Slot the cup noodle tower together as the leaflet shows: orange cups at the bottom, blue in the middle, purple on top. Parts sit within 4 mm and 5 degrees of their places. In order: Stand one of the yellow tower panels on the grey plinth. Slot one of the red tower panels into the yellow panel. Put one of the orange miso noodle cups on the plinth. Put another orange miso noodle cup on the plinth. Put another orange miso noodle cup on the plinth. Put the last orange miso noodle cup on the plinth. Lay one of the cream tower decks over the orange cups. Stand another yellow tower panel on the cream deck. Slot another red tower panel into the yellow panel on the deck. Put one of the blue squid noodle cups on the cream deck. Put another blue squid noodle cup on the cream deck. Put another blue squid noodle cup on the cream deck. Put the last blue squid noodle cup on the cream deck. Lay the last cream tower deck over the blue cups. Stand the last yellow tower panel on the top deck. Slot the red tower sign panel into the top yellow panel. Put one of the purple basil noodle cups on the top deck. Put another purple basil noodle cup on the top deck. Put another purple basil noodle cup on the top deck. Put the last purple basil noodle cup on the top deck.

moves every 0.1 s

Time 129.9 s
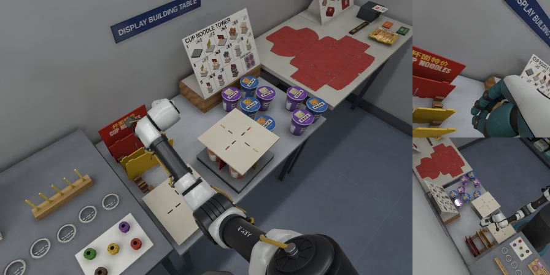C553 R462675397498599515477485596000t515539624i524551626m506551625r490540565l479539560e508655301

R540488507500519500500t500504500
R542492505500519500500t500504498i499498499m500498499
R544495503500519500500t501510496i498495498m499495498r500500498l500500498
R545497502500519500500t501516494i498492497m499492496r500500497l500500497
R545497501500519500500t502516494i498492497r500500497l501500497
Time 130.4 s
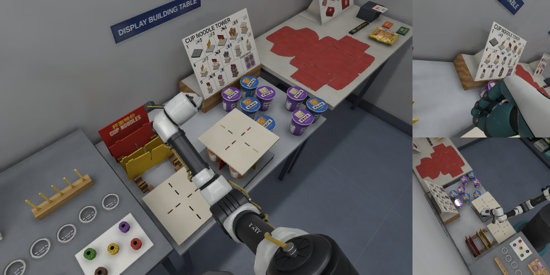C553 R485672400503599515513485598000t515542623i523550625m506549624r490540564l479539558e519656304

R545496502500519500500r500500497l501501497
R545496502500519500500r500500497
R545496502500519500500r500500497l500500498
R544497501499519499500r500500497l500500498
R543498502500519499500l500500498
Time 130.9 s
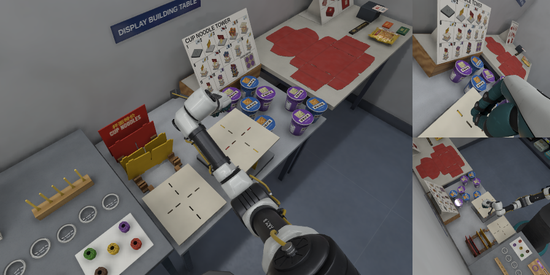C553 R510671402507599512547486587000t515543623i523550625m507549624r490540560l479540554e532655308

R542500502500518500500r500501497l500501498
R539502501500517500500l500501498
R530502501500513500500
R521501500500509499500r499501499l500501499
R510500499500505499500l500501499
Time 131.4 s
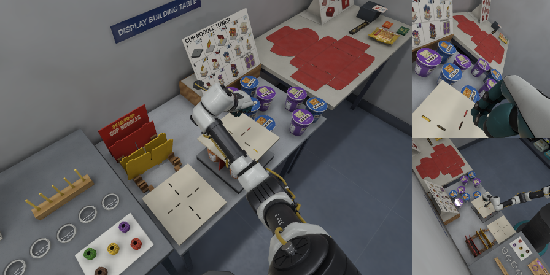C553 R529672403510599510569486571000t515543623i523550625m507549624r490541557l478541551e541652311

Rr500502499
hold
hold
R500498499
Rt501508496i499498498m499498498r500499502l500499501
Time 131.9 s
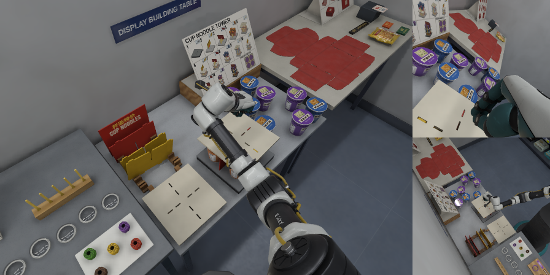C553 R530672403511599510570485570000t515543623i523550625m507549624r490543556l478542551e541652311

Rt500497500i501506500m500507500r500499503l501498505
Rt500489501i501511501m500513501r500498508l500499505
Rt499488501i500511501r500499505l501499507
Ri500507500m500507501
Rr500500502
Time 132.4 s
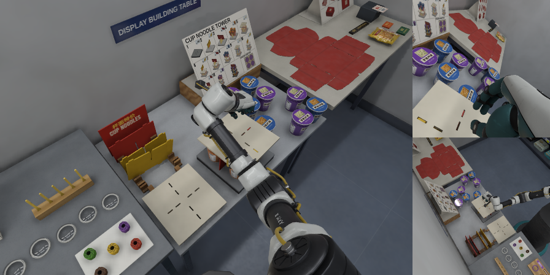C553 R530672403511599510570485570015t515532624i524562626m506562625r490541563l479539559e541652311

hold
Rr500500502
hold
Rr500500501
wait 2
R491501496500496501500t500497501i500504500m500504500
R482504494500491501500
R473506492501486501500
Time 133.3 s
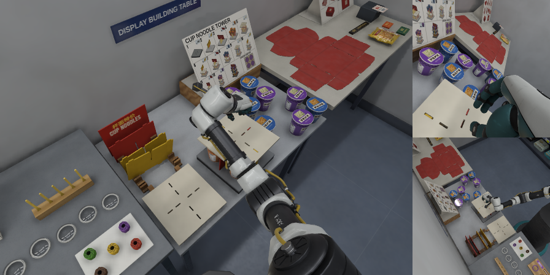C553 R526674402509599511565486575022t514529625i524566625m506566625r491541566l479539560e540654309

R467508491501484502500
R464509490501482503500
R464510490501482503500
R465510491501482502500
R464509491501482502500
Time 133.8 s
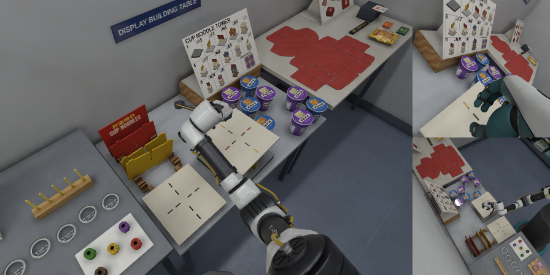C553 R507679398501599514538486592023t515528625i524567626m507567626r491541566l479539560e536659302

R464510490500482503500
R464510490500482503500
R464509491501481503500
R463508491501481503500
R463509491501482503500
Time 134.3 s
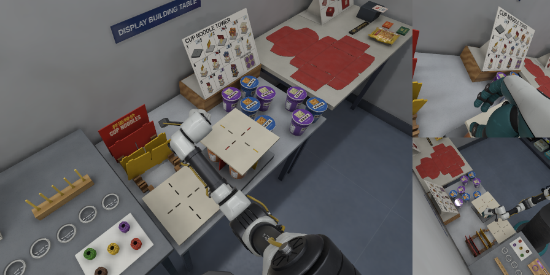C553 R488685394493599514508487599023t515528625i524567626m507567626r491541566l479539560e529663296

R464509491501482502500
R464510490501482502500
R465509491501482503500
R465509491501482503500
R464509491501482503500
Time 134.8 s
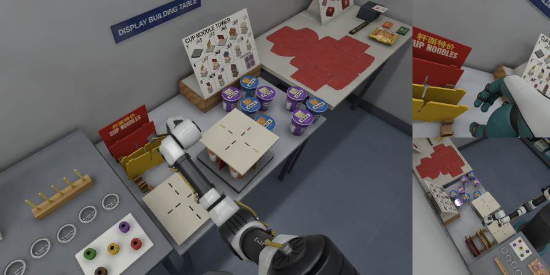C553 R468691389485598511475485596023t515528625i524567626m507567626r491541566l479539560e522663293

R463509491501482503500
R463509491501482503500
R465509491501483502500
R468508492500484502500
R476505494500487502500
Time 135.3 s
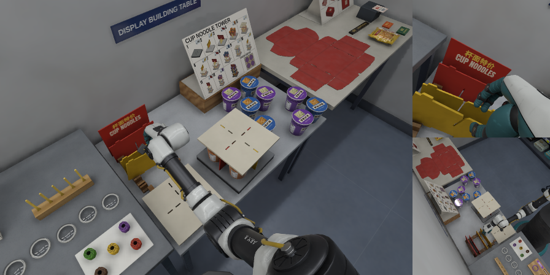C553 R449697385478597506446483582023t515528625i524567626m507567626r491541566l479539560e513660295

R485503495501491502500
R493501496
R498499498500499500500
hold
R500498499
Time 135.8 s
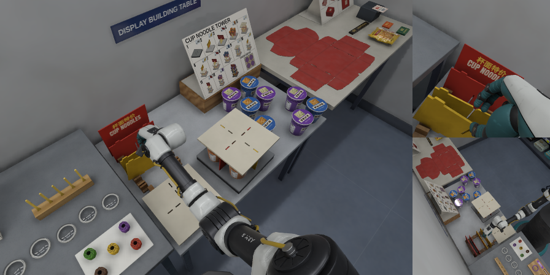C553 R443699383476597504437482575023t515528625i524567626m507567626r491541566l479539560e511659296

R500499499
R498506498
R496514498
R496518498
R496518498
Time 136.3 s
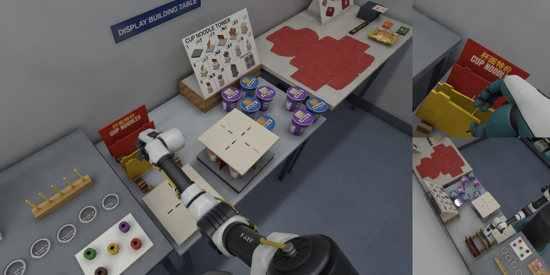C553 R441706383476597503437482576023t515528625i524567626m507567626r491541566l479539560e509659296

R496516497
R497511497
R499505498
hold
hold
Rt500507500i500494500m500494500
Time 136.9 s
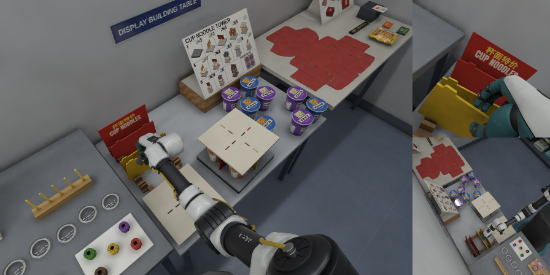C553 R440710383476597504437482576023t515528625i524567626m507567626r491541566l479539560e508658296

R501499500
Rt500507500i500494500m500494500
R501497499500500501500t500506500i500494500m500494500
R500497498t500506500i500494500m500494500
R500497499t500506500i500494500m500494500
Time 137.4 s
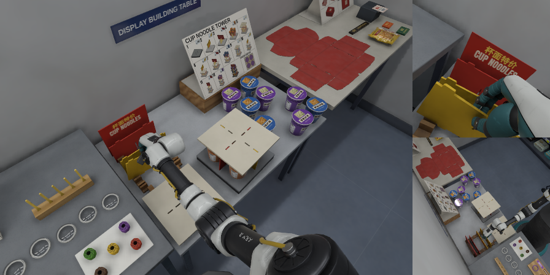C553 R441710383475597503437481576005t515537625i524558626m507558626r491541566l479539560e508658296

R500490499t500505499i500494499m500494499
R501481499t501508497i499497498m500497498
R502475499t502517493i498494497m499494496r499500498l500500498
R502473500t503525489i497491496m499491494r499500497
R503471501500502499500i497489495m499489494r500500497l500500497
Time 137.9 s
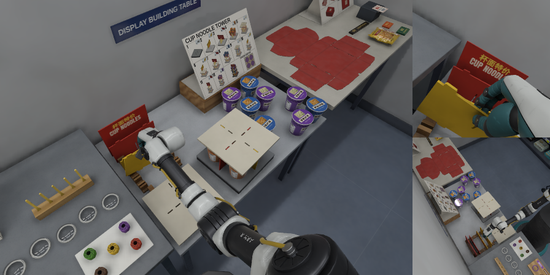C553 R441701383475597503437481576000t515541624i524555625m507555625r490541564l479540558e510659296

R505468503501504499500r500500497
R513463508501509499500r500500497l501501498
R521460514501515498500i498489496r500500497l501501498
R526460517501518497500
R529463518501519497500r500501497l500500498
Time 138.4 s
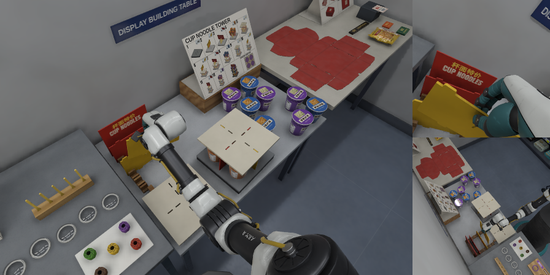C553 R450682390479597510454482587000t515541624i524555625m507555625r490541560l479540555e511658298

R531469517501519497500
R533474515501519497500r500501498l500500498
R536480512500519497500
R538485510500518497500
R540491507500519498500r499501499l500501499
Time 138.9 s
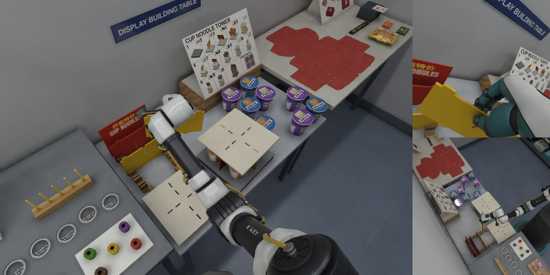C553 R467671398488598516483482597000t515541624i524554625m507555625r490542557l479540552e516657302

R541495505499519498500
R541498503499519498500
R542499502499519498500
R543499501499519498500
R542499501499519498500
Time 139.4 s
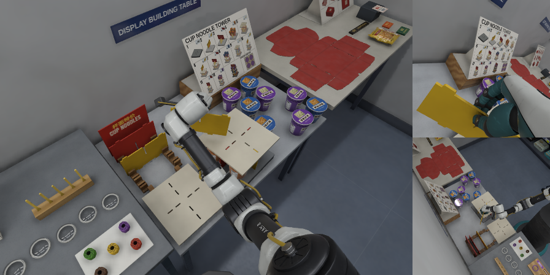C553 R490670401496599517518484597000t515541624i524554625m507555625r490542556l478541552e526657305

R542499502499519497500
R542499502498519497500
R542498502499519498500
R541499502499519498500
R539501502498518498500
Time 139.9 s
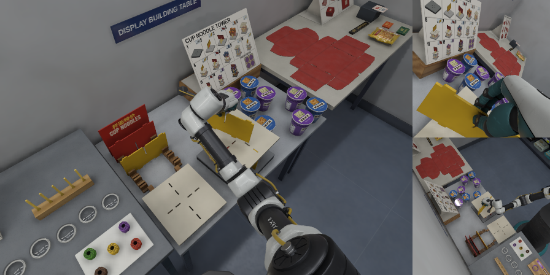C553 R516671403507599514553485583000t515541624i524554625m507555625r490542556l478541552e536655308

R536502501499517499500
R528503500499513499500
R520502500499509499500
R510500500500505500500
R502498499
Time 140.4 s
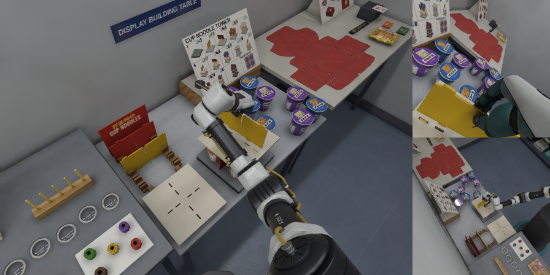C553 R529673404510599510570486570000t515541624i524554625m507555625r490542556l478542552e541652311

hold
hold
hold
hold
R500502498498501500500
R500506497496502500500
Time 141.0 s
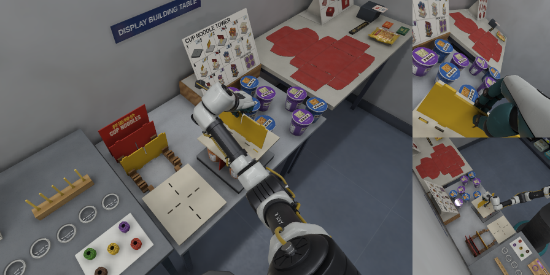C553 R529673404510599509570487570000t515541624i524554625m507555625r490542556l478541552e540652311

R500504497
hold
hold
hold
hold
Rt504522490i497490496r500501499l500500499
